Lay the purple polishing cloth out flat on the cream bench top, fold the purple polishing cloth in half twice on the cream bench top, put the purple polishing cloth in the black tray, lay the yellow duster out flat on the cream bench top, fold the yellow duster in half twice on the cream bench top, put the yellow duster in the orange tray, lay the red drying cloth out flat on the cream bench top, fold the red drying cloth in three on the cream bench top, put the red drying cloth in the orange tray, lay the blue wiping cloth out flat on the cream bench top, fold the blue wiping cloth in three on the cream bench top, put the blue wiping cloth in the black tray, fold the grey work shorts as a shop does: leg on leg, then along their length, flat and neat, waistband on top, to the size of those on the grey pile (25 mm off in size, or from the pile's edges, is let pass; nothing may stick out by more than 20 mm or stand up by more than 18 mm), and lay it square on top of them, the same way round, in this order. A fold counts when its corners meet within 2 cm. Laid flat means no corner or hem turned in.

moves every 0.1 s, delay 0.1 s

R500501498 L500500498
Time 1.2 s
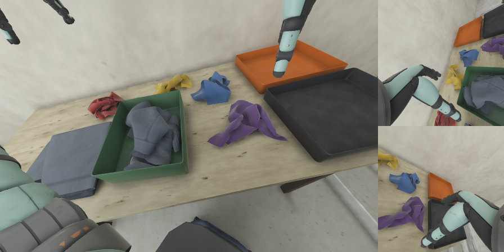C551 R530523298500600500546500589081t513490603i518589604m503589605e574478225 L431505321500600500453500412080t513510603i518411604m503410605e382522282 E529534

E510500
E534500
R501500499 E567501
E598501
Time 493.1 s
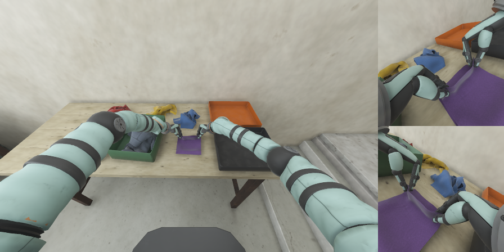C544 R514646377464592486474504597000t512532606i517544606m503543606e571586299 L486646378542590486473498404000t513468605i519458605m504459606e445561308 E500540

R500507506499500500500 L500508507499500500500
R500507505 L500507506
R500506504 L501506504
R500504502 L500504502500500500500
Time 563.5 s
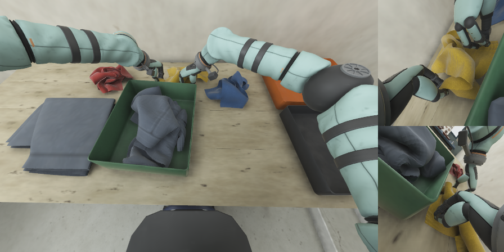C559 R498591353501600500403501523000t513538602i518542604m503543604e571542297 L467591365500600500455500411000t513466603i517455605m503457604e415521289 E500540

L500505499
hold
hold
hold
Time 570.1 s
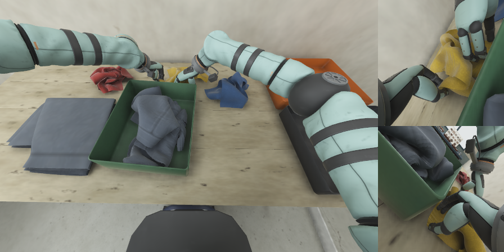C558 R495594352499600501400499507032t513515604i518560606m503561605e567548298 L467593365500600500455500411000t513466603i517455605m503457604e415523290 E500540

Rt501512498i499493498m500497499
Rt501512498
Ri500496499m500497500
Rt500506499i500497500m500497500
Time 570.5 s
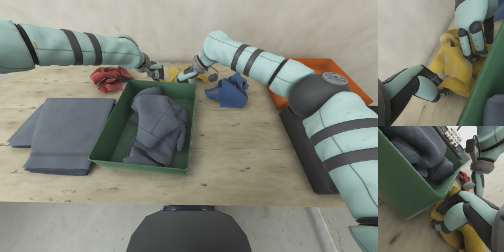C558 R495595352499600501400499507019t513524603i517554604m503559604e567548298 L467594365500600500455500411000t513466603i517455605m503457604e415522290 E500540

R500503498i500497500
R500504498t500503500i500497500m500497500
R501504499t500503500i500497500m500497500
Rt500504500i500497500
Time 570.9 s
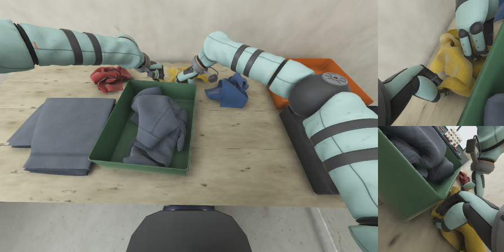C558 R495595352498600501400498507012t513529602i517551604m503555604e567548298 L467593365500600500455500411000t513466603i517455605m503457604e415522290 E500540

Ri500497499m500497500
Rt500504499i500496499m500497500
Rt500501500i500497500
Rt500498501i500500501m500499501
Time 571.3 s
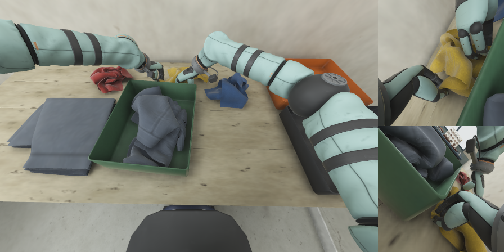C558 R495595352498600501400498506006t513532602i517549604m503553604e567548298 L467594365500600500455500411000t513466603i517455605m503457604e415523290 E500540

Rt500497501
Rt500497501
Rt500502500i500499500m500498500
Rt500506498i500497499
Ri500497499m500497499
Ri500497499
Rt500504499m500498500
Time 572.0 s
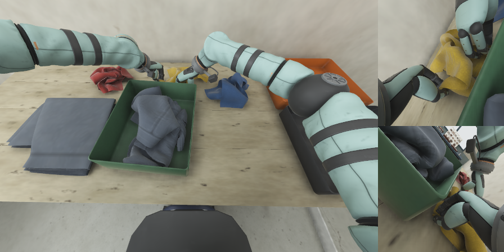C558 R495595352498600501400498506002t513533602i517546603m503550604e567548298 L467594365500600500455500411000t513466603i517455605m503457604e415523290 E500540

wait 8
R501502499t500506498i500496499m500498500 L500499499t501490496i500507497m500502499
R501500499 L500497499i500508497
R501497499499500499500t500507498i500495499m500497500 L501495499
R501493499 L501494499
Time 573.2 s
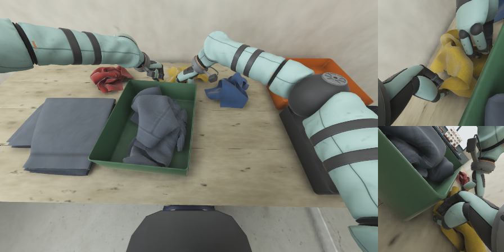C558 R495595352498600501400498506000t513534602i518546604m503548604e567548297 L467593365500600500455500411000t513465603i518456605m503458603e414522290 E500540

R500491499500500499500t501507498i500494498m500498499 L500493498
R500492499t501508498i499493498m500498499 L500492498
R501493500t501508497 L500493499
R501492500500500499500m500498499 L500493499
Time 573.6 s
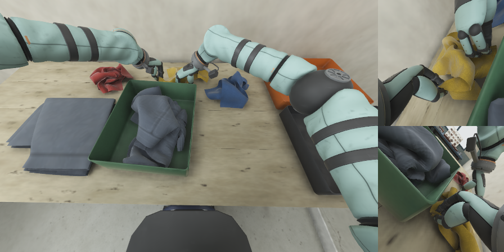C558 R495591352500600500400500506000t513535603i518546605m503547604e566546298 L467589365500600500455500411000t512463602i518456605m503459603e414521289 E500540

R501491499t501508497i500492497m500497500 L500493499
R502490499 L500491498
R504486500500503501500t501509497 L499486497501501500500
R505481500500505502500 L499482497502503500500
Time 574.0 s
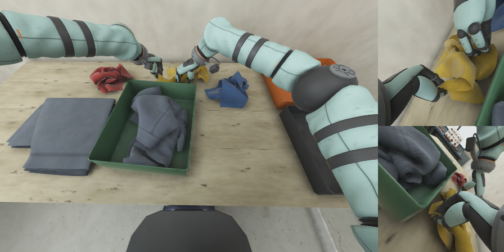C559 R496587352501600500400501506000t513535603i518546605m503545604e566543298 L467586365500600500455500411000t512463602i518456605m503459603e413519288 E500540

R506479499501505502500i499492497 L499480496502504499500
R507479500501505502500t501509497m501498499 L497479495501503499500
R507480500500505502500 L497479496501503499500
R507480501500505502500i499491497 L498480496502503499500e495493495
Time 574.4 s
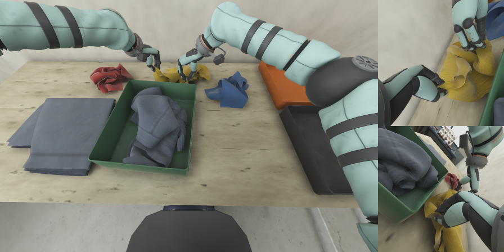C558 R498578353498600501401498514000t513535603i518546605m503544604e571539297 L466577364501600503451503413000t512463602i518456605m503459603e410516286 E500540

R507480501500506502500t501510496m500498499 L498481496502503499500
R507480499500506502500 L498481495501503499500
R507480500500505502500 L498482495501503499500
R507479501501505502500 L499479496502503499500
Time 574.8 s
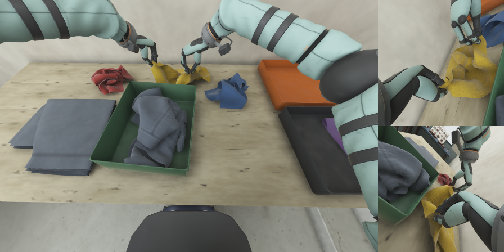C558 R501570354495600501403495523000t513535603i518545605m504544604e575535296 L465569363503600505447506416000t512463602i518456605m503459603e407514284 E500540

R507479500501505502500 L498478495502503499500
R507478499501506502500e507486497 L498477493502503498500
R506476498501506503500 L498477492502504498500e494495493
R506476497501506503500 L498476491503504498500
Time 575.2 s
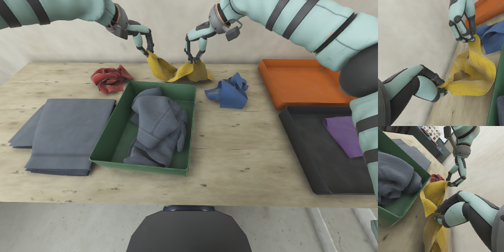C558 R504559354492600503405491531000t513535603i518545605m504544604e579529294 L464558361505600508443510418000t512463602i518456605m503459603e404512280 E500540

R506474497502506503500 L498474491503504497500
R507474496502507503500 L497475490503504497500
R507475496502507504500 L497476490503504498500
R505476497502506504500 L498477491503504498500
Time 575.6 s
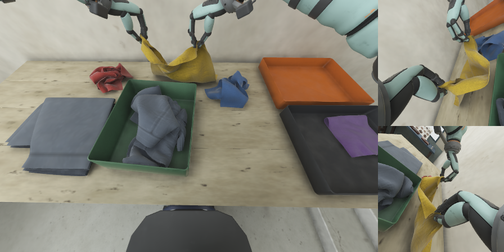C559 R507547353488599506409486540000t513535603i518545605m504544604e583523291 L463546357510599512439516423000t512463602i518457605m503459603e400508275 E500540

R506477498501506503500 L499477492503504497500
R506476498501507503500e505485493 L499476492502504497500e497495494
R506476497502507504500 L498476490502504497500
R506476497502506504500 L498476489503504498500
